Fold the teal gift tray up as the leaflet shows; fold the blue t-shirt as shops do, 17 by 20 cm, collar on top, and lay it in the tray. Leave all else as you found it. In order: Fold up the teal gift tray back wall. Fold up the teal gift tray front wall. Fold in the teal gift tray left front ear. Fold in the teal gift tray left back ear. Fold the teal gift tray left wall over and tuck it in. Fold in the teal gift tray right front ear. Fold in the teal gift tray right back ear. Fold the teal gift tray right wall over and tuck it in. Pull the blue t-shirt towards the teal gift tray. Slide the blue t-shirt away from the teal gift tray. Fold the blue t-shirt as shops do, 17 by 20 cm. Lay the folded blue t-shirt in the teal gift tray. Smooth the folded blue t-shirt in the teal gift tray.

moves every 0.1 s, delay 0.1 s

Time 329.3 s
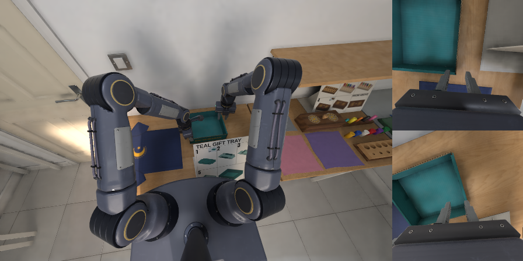C558 R542670375499600500599501486033e551555321 L490676346516599502515500401037e446555309 E492558

R486494489500517500500 L453487481499500507500
R487494490500517500500 L456485484499500506500
R492496494500511500500 L472490490499500504500
hold
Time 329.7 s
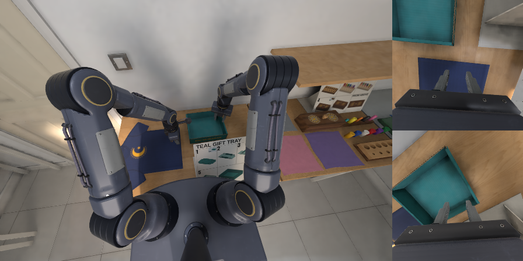C558 R537668371500600501593501462040e546552318 L472671339508600501515500401040e439549302 E492558

R500500499 L500500499
hold
hold
L500499499
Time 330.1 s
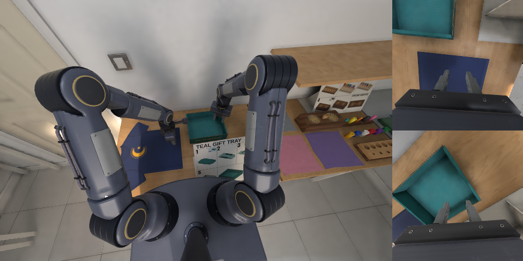C558 R537668371500600500592501461040e546552318 L471671339507600501515500401040e439549301 E492558

B500504500
B500516500
B500532500
B501546501
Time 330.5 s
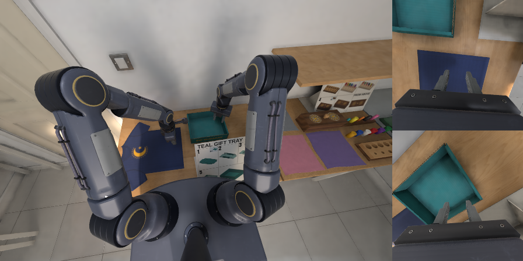C558 R536668371499600500592501461040e544552318 L470671339506600501515500401040e437549301 E492558

B501552501
B501550501
B500542501
B500526501
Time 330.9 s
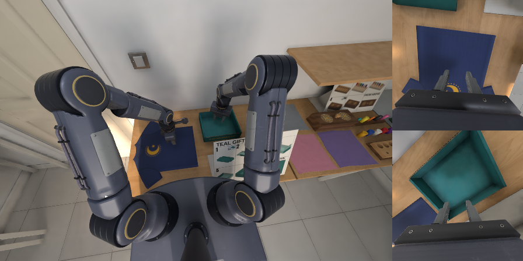C558 R538668371500600500592500461040e548552318 L471671339507600501515500401040e441549302 E492558

B500511500
hold
hold
hold
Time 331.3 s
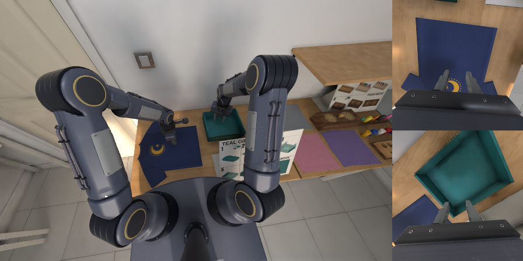C558 R537668371499600500592501461040e546552318 L471671339507600501515500401040e439549301 E492558

hold
hold
hold
R496500495500493500500 L494501496
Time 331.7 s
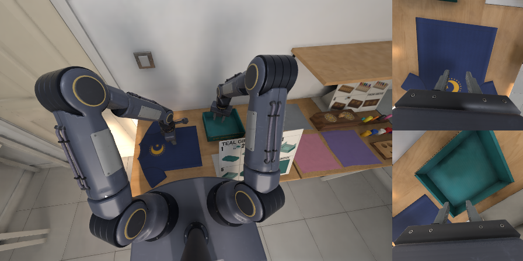C558 R537668371500600500592501461040e546552318 L471671339507600501515500401040e439549301 E492558

R492501491500485500500 L488502494500500501500
R490502490500482500500 L483503493
R491503490500482500500 L484503493
R490503490500482500500 L484503493500500501500
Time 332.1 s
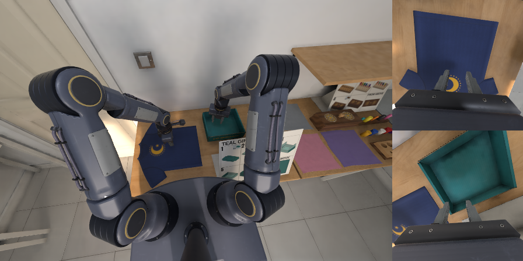C558 R533669368499600500599501483040e546551318 L465672337506600501515500401040e436548301 E492558

R489502489500482500500 L485503494
R488502489501482500500 L485504494500501501500
R488502490501482500500 L485504493
R489502490500482500500 L485504492
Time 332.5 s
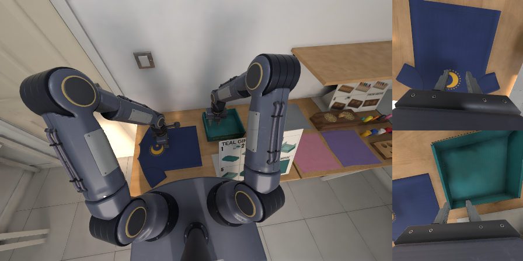C558 R529670364500600501600500510040e546551317 L459674334505600500514500401040e434548300 E492558

R490502490500482500500 L485503492500500501500
R491502490500482500500 L484503493
R491502490500483500500 L485503494500500501500
R491503490500483500500 L485504494500500501500
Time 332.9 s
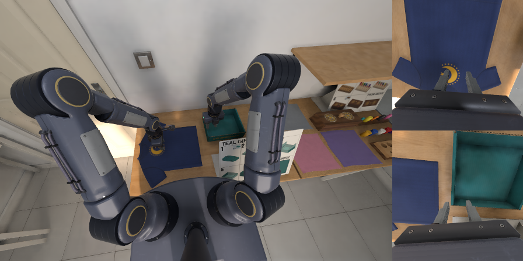C558 R524671360500600500594500535040e546551317 L452675332504600500514500401040e431548299 E492558

R490503490500482500500 L485504493
R489503490500482500500 L485504493500500501500
R489503490500482500500 L485503493
R489503490500482500500 L484503493500500501500
